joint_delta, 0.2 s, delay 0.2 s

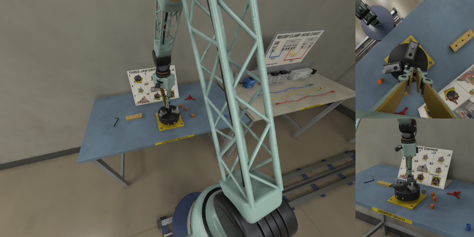R joints -8 36 110 -1 35 57, 745 96 146, 0 -1 -100, 75 66 0, 11. Torso joints 167. Camera 56 190 745, 65 -17 -74, -26 -97 0

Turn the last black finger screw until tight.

R502499501505498487515
